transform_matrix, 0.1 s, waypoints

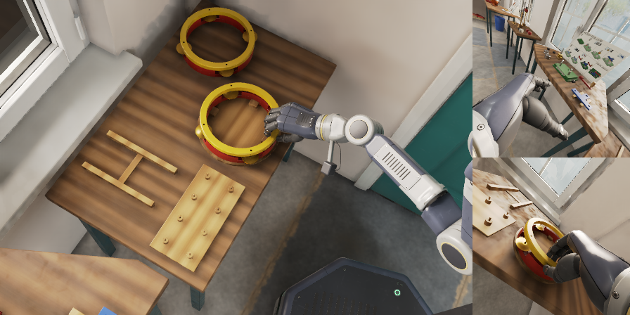R 405 -371 59, 35 -9 -93, 92 -12 36, 13, tips 15 33 124, 21 61 126, 4 60 126, -13 63 122, -28 57 109. L 385 233 313, 78 -38 -50, -46 -89 -5, 96, tips 15 12 123, 21 -106 124, 4 -106 125, -13 -107 122, -28 -104 102. Base. Camera 425 204 1122, 5 -42 -91, -96 -26 7
right matrix: 0.144 0.925 0.352 0.405 0.989 -0.117 -0.095 -0.371 -0.047 0.362 -0.931 0.059; gripper: 0.013; thumb: 0.015 0.033 0.124; index: 0.021 0.061 0.126; middle: 0.004 0.060 0.126; ring: -0.013 0.063 0.122; little: -0.028 0.057 0.109
left matrix: 0.428 -0.463 0.776 0.385 -0.272 -0.885 -0.378 0.233 0.862 -0.049 -0.504 0.313; gripper: 0.096; thumb: 0.015 0.012 0.123; index: 0.021 -0.106 0.124; middle: 0.004 -0.106 0.125; ring: -0.013 -0.107 0.122; little: -0.028 -0.104 0.102
base: 0.000 0.000 0.000

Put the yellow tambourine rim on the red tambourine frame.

right matrix: 0.145 0.924 0.354 0.406 0.989 -0.122 -0.087 -0.370 -0.037 0.362 -0.931 0.054; gripper: 0.000; thumb: 0.016 0.042 0.121; index: 0.021 0.056 0.124; middle: 0.004 0.055 0.123; ring: -0.013 0.061 0.121
left matrix: 0.427 -0.463 0.777 0.384 -0.272 -0.885 -0.378 0.233 0.862 -0.050 -0.504 0.314
